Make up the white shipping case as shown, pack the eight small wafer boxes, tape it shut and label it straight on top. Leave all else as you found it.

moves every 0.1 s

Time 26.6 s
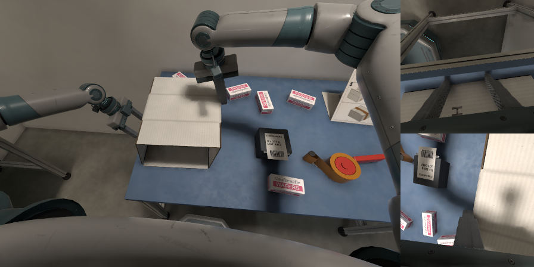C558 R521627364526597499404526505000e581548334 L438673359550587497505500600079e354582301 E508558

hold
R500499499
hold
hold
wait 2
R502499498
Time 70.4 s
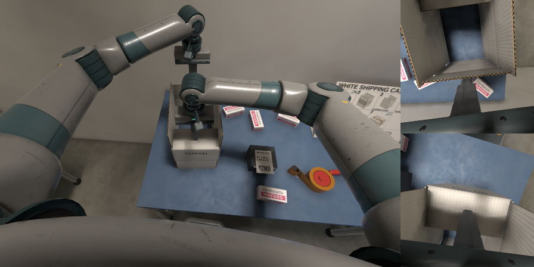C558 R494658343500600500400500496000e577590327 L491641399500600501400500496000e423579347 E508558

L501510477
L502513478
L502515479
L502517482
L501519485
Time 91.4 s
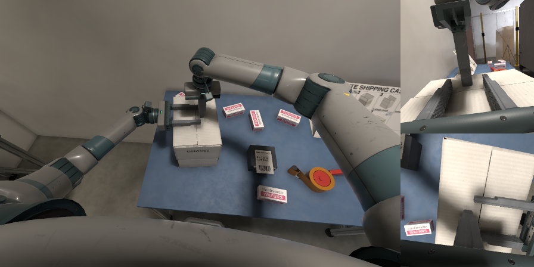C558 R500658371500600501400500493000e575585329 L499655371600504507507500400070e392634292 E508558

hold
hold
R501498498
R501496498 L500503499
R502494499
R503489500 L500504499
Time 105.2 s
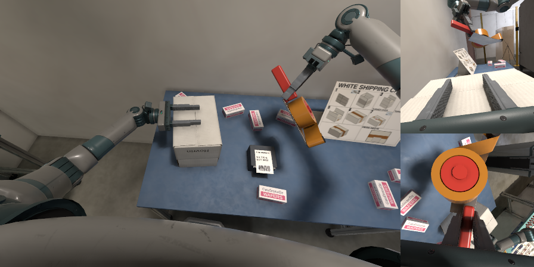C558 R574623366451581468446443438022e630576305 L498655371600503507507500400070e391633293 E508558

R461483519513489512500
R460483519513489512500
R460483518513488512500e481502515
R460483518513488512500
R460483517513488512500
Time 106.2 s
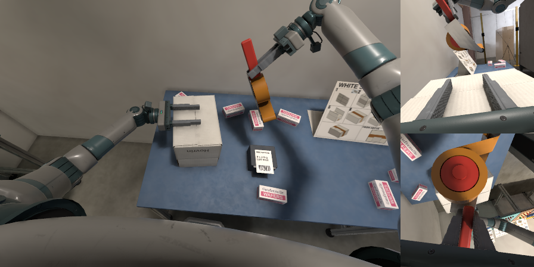C558 R541610382431570480489463408022e614579316 L499655371600503507507500400070e391633293 E508558

R455487519514495512500
R455487519514495512500
R456487519515496512500
R456486518515496513500
R457487517515496513500e474509509
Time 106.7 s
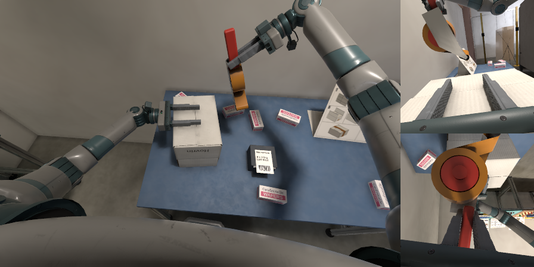C558 R522606390421560488501482402022e605583320 L499655371600503507507500400070e391633293 E508558

R456487517514495513500
R456490518513496512500
R454495519511498511500
R454500521509499509500
R453503522507500509500
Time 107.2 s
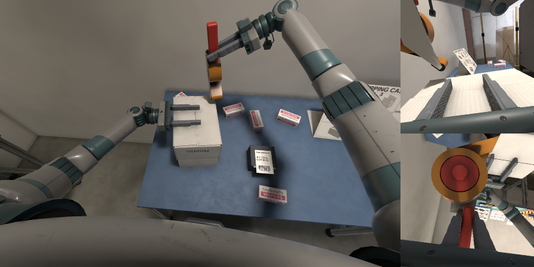C558 R503603399412547493508500400022e591588324 L499655371600503507507500400070e392633293 E508558

R454502523507500508500
R454501523506500508500
R462500519505500506500
R476499511504501504500
R490499504502501502500
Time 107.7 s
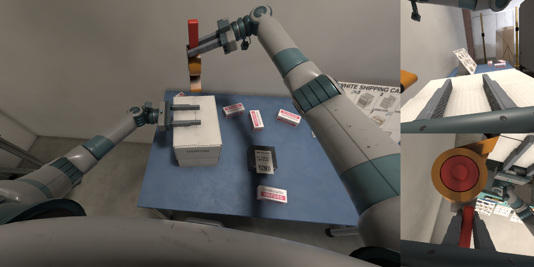C558 R486604407407538496508509401022e574587329 L499655370600503507507500400070e392633293 E508558

hold
hold
hold
R501498498501500500500
hold
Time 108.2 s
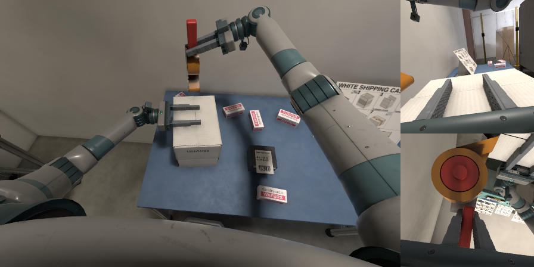C558 R485604408407537496508509401022e573587329 L499655371600503507507500400070e392633293 E508558

R501503501
R500513506501501501500
R499525508501502501500e485499503 L499503498500500500500
R499535505 L500504498
R500541502
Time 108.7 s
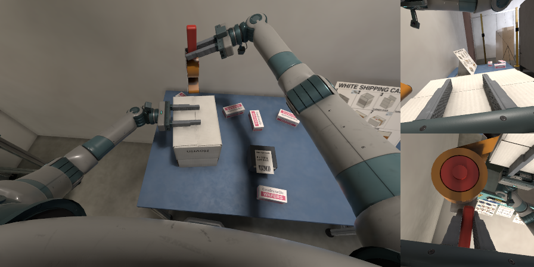C558 R485611410407536498506510401022e570587329 L499655371600503507507500400070e392633292 E508558

R500542500 L500505498500500500500
R501534499500501500500
R501520499
R501508498
hold
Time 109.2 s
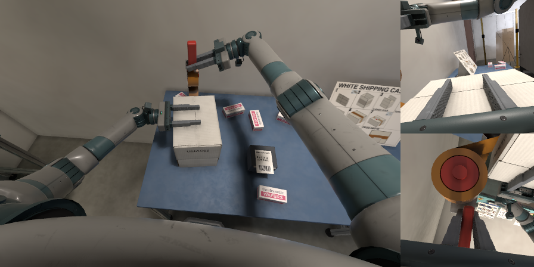C558 R485624411407536499505510401022e565590328 L499655371600501507507500400070e393634292 E508558

hold
hold
R502498498501500500500
hold
R501498497
R501497495
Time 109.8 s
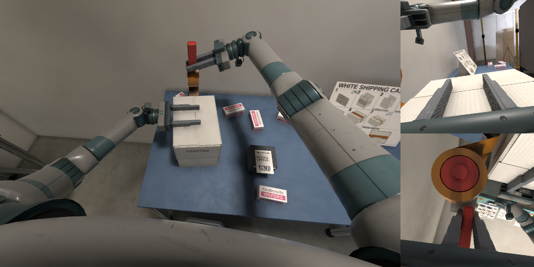C558 R485625411407537499505510401022e565590328 L499655371600502507507500400070e392634292 E508558

R501497493
R502497492
R502498492
R501498493
R501498493
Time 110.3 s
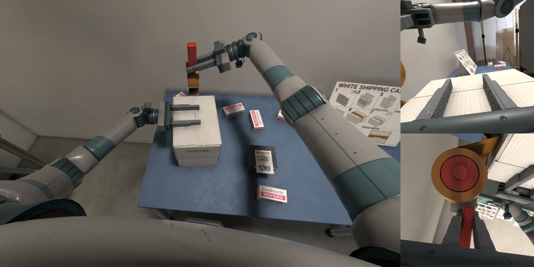C558 R485624409407537499505510401022e569594327 L498655371600502507507500400070e392634293 E508558

R501497492
R502497493
hold
hold
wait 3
R501498496
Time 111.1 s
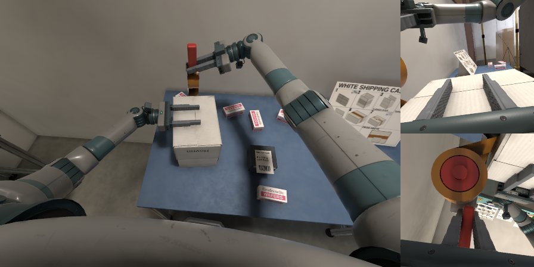C558 R485624407407537500505512401022e571596325 L499655371600502507507500400070e392634292 E508558

R502498495
hold
R502498495
hold
hold
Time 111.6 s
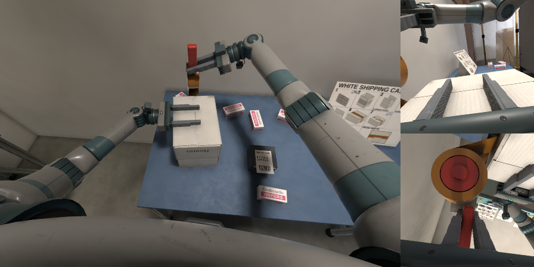C558 R485624407407536500505513401022e573597324 L499655371600502507507500400070e392634292 E508558

hold
R501496496
R501493496
R501491496
R500490496
R500490496
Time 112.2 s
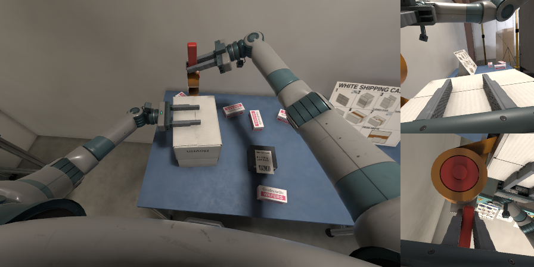C558 R485622407407537500505513401022e573597324 L499655371600502507507500400070e392634292 E508558

R501489497
R501489497
R501489497
R501490496
R501490496
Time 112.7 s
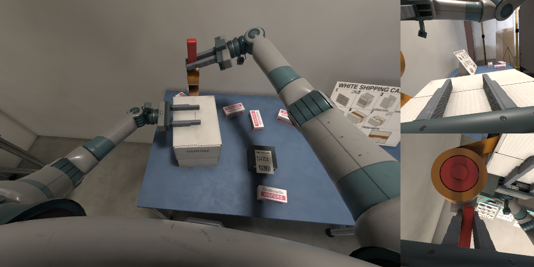C558 R485619407407537500505513401022e574596325 L499655371600502507507500400070e392634292 E508558

R501490497
R502490497e499490505
R502490497
R502490497
hold
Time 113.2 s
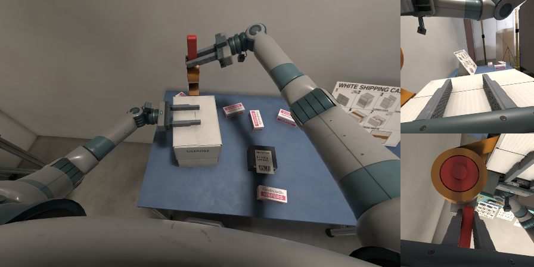C558 R485615407407537500505513401022e576594325 L499655371600502507507500400070e392634292 E508558

R501494496
hold
hold
hold
R501495495498500500500
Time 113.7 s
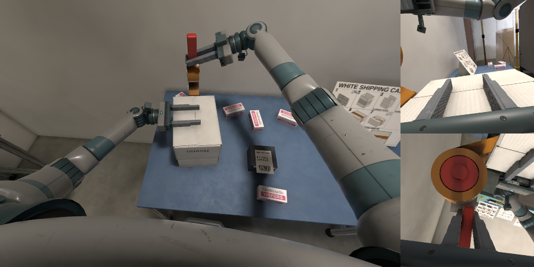C558 R485614406407537500505513401022e576594325 L498655371600502507507500400070e392634292 E508558

R501492493499500500500
R501490491500499500500
R501489489500499501500
R501491486501498501500
R502493482502498501500
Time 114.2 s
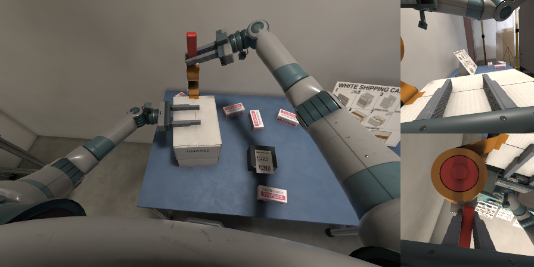C558 R485611403407536501505517402022e579596324 L498655371600502507507500400070e392634292 E508558

R502496480503498500500
R502497477503498500500
R503500476503498500500
R503502474503498500500
R503505474503499500500
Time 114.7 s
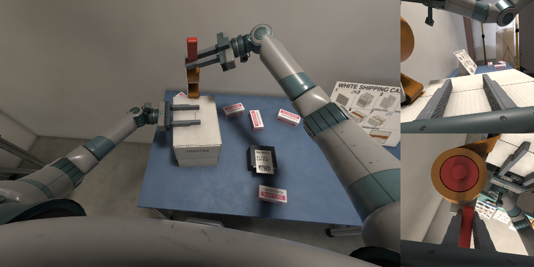C558 R486609396407535502507525403022e586601320 L498655371600502507507500400070e392634293 E508558

R502505474503499500500e517513486
R502506474504500500500
R502506474503499500500
R502505481502500500500
hold
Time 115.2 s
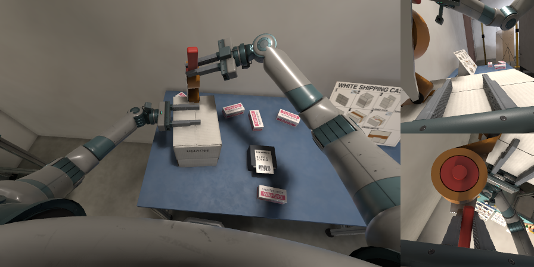C558 R486610386406535505507532406022e594607314 L498655371600502507507500400070e392634293 E508558

hold
hold
hold
L499500498
L496496498
L482495497
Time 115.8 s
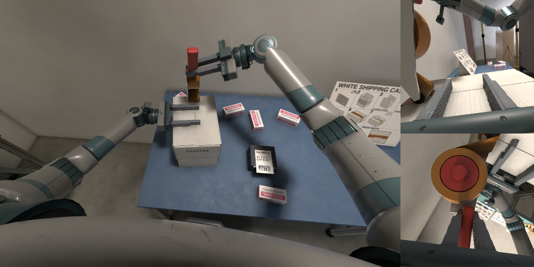C558 R486610386406534505507532406022e594607313 L498655371600502507507500400070e392634293 E508558

L467495497
L454497496
L453499496
L466502497
L483504498
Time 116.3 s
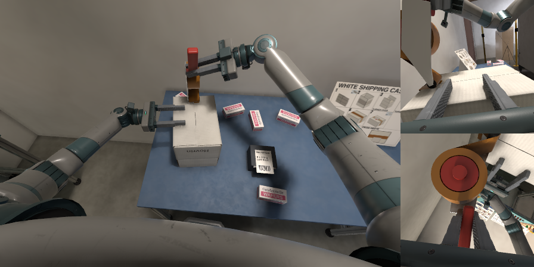C558 R486610386406535505507533406022e595607313 L482655370600503507507500400070e384630289 E508558

L496505499
L501506499
hold
hold
L501506499
hold
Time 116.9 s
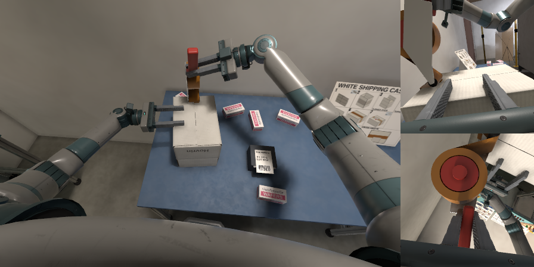C558 R486610386406535505507532406022e594607313 L481655370600502507507500400070e384631289 E508558

hold
R502505487501499500500
R503506475503500500500
R504506465504500500500
R505506461504500500500
R504505461504499500500
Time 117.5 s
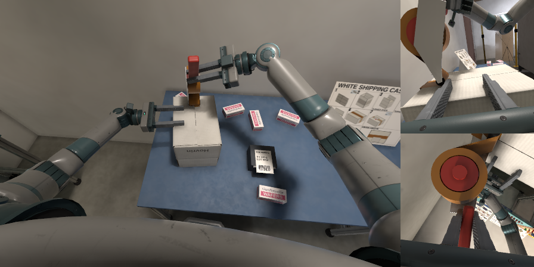C558 R487610377406534508506538408022e600612307 L481655370600502507507500400070e384631289 E508558

R504505461505499500500
R503505462505499500500e520510478
R504505461505499500500
R505505462505499500500
R505505461504500500500
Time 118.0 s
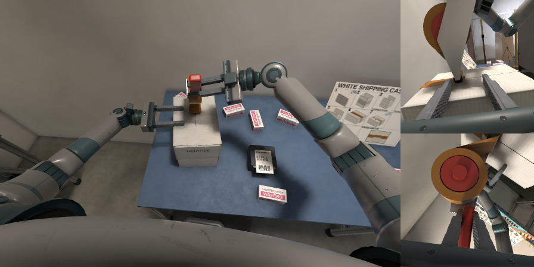C558 R489612362406532510507547412022e609617298 L481655370600502507507500400070e384631289 E508558

R504504462505500500500
R504504462505500500500
R503504462505499501500
R503504462505499501500
R502504461505499500500
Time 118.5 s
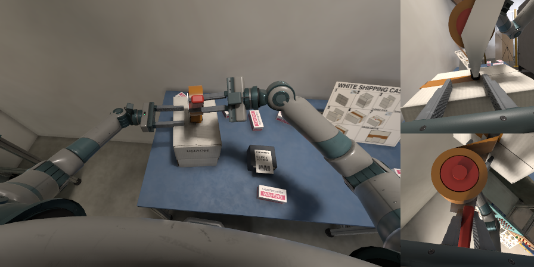C558 R490613346406531513506555417022e615621287 L481655370600502507507500400070e384631289 E508558

R502504461506499500500
R502504461506499500500
R503504463506500501500
R503504463505500501500
R503504463506500501500
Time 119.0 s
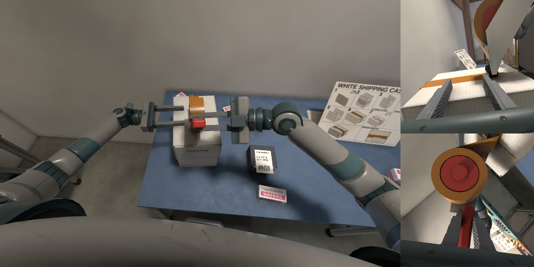C558 R491615332406529516506562422022e621625275 L481655370600502507507500400070e384631289 E508558

R502504463506499500500
R502504463506499500500
R502503464506499501500
R502503466506499501500
R502502475
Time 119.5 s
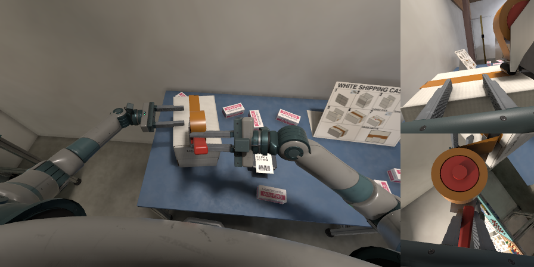C558 R492617316405527518505569428022e625628264 L481655370600502507507500400070e384631289 E508558

hold
R500500496501500500500
hold
hold
hold
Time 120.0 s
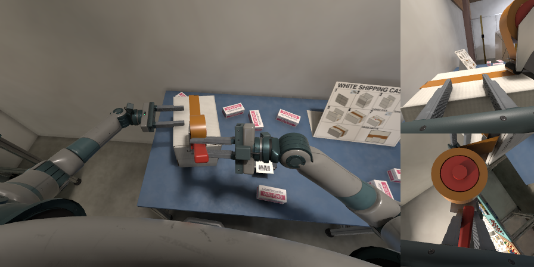C558 R492618313405526519506571429022e626628261 L481655370600502507507500400070e384631290 E508558

R501501493503500500500
R501504486504501500500
R500506481506501500500
R500508480506501500500
R499509482505501500500
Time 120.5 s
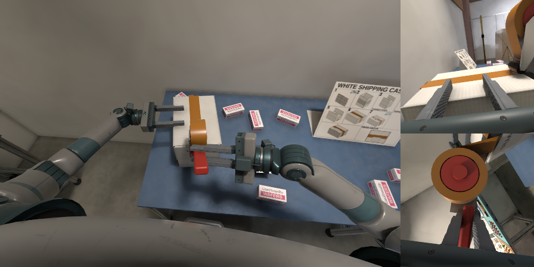C558 R492619308406525522504575434022e626630255 L481655371600502507507500400070e384631290 E508558

R499512484505501500500
R499515487504501500500
R500517489503501500500
R501520490502500500500
R501523492501500500500
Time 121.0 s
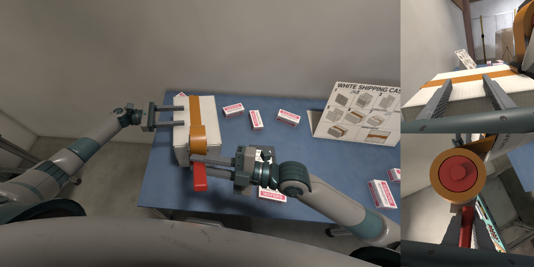C558 R492625302405520525503582443023e627631246 L481655371600502507507500400070e384631290 E508558

R501525494501500499500
R501525495
R501523497498501498500
R501522499497501499490e500502493
R501520500496501499490
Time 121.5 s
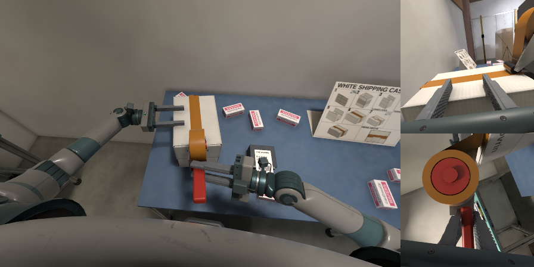C558 R492632301405518527502585448028e629631242 L481655371600502507507500400070e384631290 E508558

R501519501495500499490
R500518500495500498490
R500517500495500498490
R501514500494500498490
R501510500494500499490
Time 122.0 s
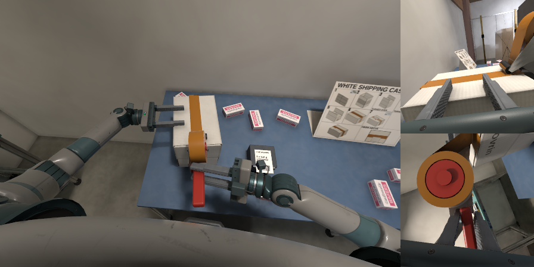C558 R492637301405519527502586449031e630630242 L481655371600502507507500400070e384631290 E508558

R501506501494501499490
hold
hold
hold
R501495500494500499500
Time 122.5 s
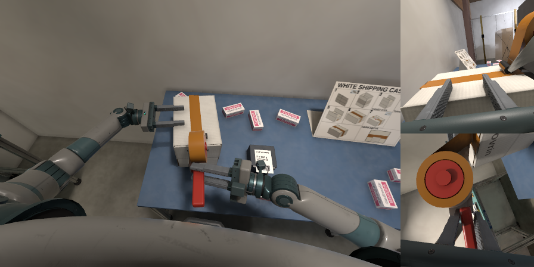C558 R492638301406519527502586449031e629630242 L481655371600502507507500400070e384631290 E508558

R501486501
R501476503493500499500
R500469506493500500500
R500467511492500500490
R501468515490499500490e493501526
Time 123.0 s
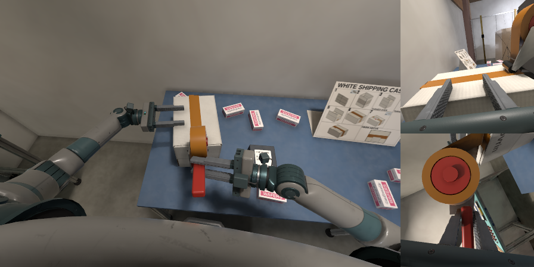C558 R492627303406522525503581441026e628631245 L481655371600502507507500400070e384631290 E508558

R501473516490499500490
R501479515491499500490
R500483513492499500490
R500485511493499500490
R499489508495499500500
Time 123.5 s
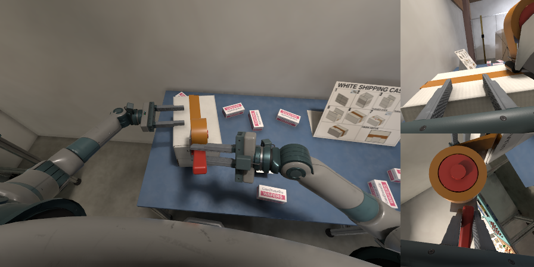C558 R493619309405525521504574433022e626630255 L481655371600502507507500400070e384631290 E508558

hold
hold
R500499500500500500500
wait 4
R501500499
hold
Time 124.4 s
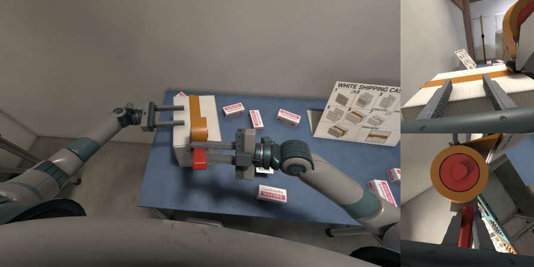C558 R493618310405525521505573432022e626630257 L481655370600502507507500400070e384631290 E508558

hold
hold
R504498499500497502500
R507496499499494504500
R506495500
R501496500
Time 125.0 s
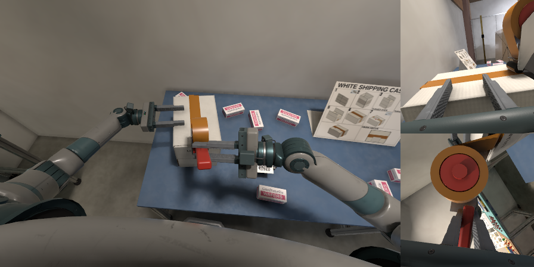C558 R494618310404522516506573432022e630626258 L481655370600502507507500400070e384631290 E508558

R496497500
R494498499
R495500497
R498503495
R499504490502500501500
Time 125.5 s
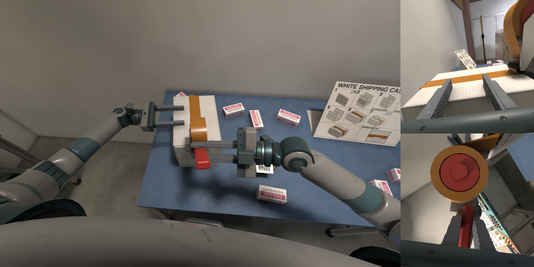C558 R493618309404522515506573431022e628627259 L481655370600502507507500400070e384631289 E508558

R500504486503501501500
R500504483503501500500
R500506482504501500500
R500509483505501500500
R500512485505501501500
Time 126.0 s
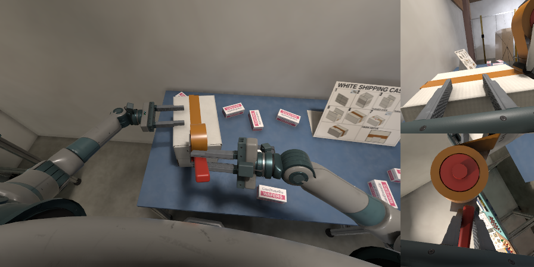C558 R493620303404521518504576435022e629628252 L481655371600502507507500400070e384631290 E508558

R500513487506501501500
R500514489507501500500
R500514492506501500500
R499512496505500500500
R500509499504500500500
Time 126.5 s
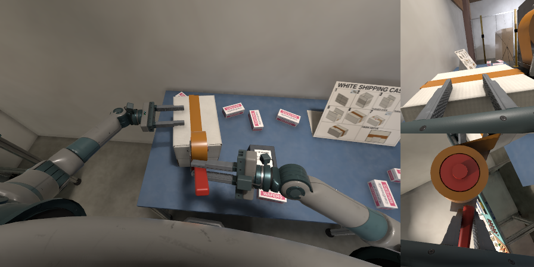C558 R493626299404519521503581441022e630629245 L481655371600502507507500400070e384631290 E508558

hold
hold
hold
hold
R499503500503500500500
R499507499504500500500
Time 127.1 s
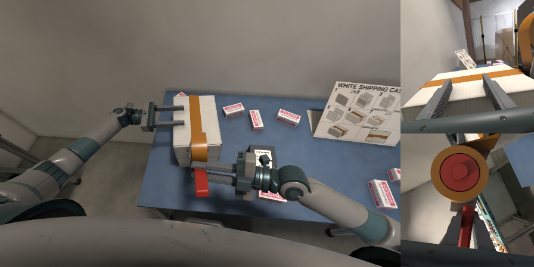C558 R493628299404519521503581442022e631629244 L481655371600502507507500400070e384631290 E508558

R499511499
R500511500
R500511501
R500511501
R499510501
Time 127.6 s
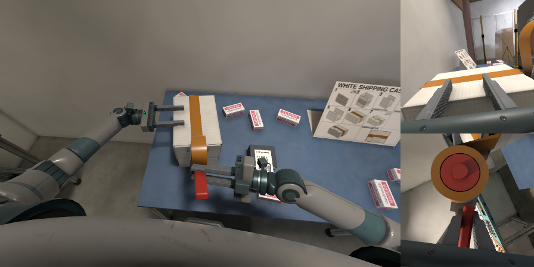C558 R493633299404518521503582443022e631628244 L481655371600502507507500400070e384631290 E508558

R499510500
R500510501
R500510501
R500507501
hold
